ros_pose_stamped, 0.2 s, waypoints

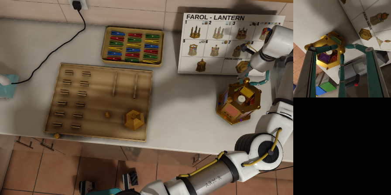R 445 -745 1065, 0 0 -100, 23 -97 0, 34, tips 0 -23 199, 20 11 200, -20 12 200. Base. Camera 63 -264 2041, 36 -6 -93, -16 -99 0
pose: {position: {x: 0.4447, y: -0.7446, z: 1.0649}, orientation: {x: 0.993, y: 0.115, z: -0.002, w: 0.002}}
gripper: {position: 0.0336}
thumb: {thumb_x: 0.0000, thumb_y: -0.0234, thumb_z: 0.1995}
index: {index_x: 0.0201, index_y: 0.0115, index_z: 0.1999}
middle: {middle_x: -0.0197, middle_y: 0.0119, middle_z: 0.1997}
base: {forward: 0.0000, left: 0.0000, turn_left: 0.000}

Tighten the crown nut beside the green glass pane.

pose: {position: {x: 0.4443, y: -0.7453, z: 1.0641}, orientation: {x: 0.962, y: 0.273, z: -0.002, w: 0.001}}
gripper: {position: 0.0296}
thumb: {thumb_x: 0.0000, thumb_y: -0.0214, thumb_z: 0.1985}
index: {index_x: 0.0161, index_y: 0.0095, index_z: 0.1989}
middle: {middle_x: -0.0167, middle_y: 0.0099, middle_z: 0.1987}
base: {forward: 0.0000, left: -0.0001, turn_left: 0.000}
